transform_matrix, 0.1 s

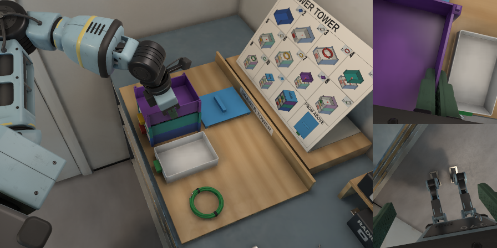R 363 32 1188, 0 0 -100, 0 -100 0, 110. L 285 587 970, 21 16 -97, 59 -81 -1, 3. Camera 466 34 1644, -15 61 -78, 97 25 0
right matrix: 1.000 0.001 0.002 0.363 0.001 -1.000 0.001 0.032 0.002 -0.001 -1.000 1.188; gripper: 0.110
left matrix: 0.778 0.593 0.205 0.285 0.572 -0.805 0.159 0.587 0.259 -0.006 -0.966 0.970; gripper: 0.003

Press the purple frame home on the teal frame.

right matrix: 1.000 0.000 0.001 0.364 0.000 -1.000 0.000 0.033 0.001 0.000 -1.000 1.188
left matrix: 0.779 0.593 0.202 0.285 0.572 -0.805 0.159 0.587 0.257 -0.008 -0.966 0.967; gripper: 0.000
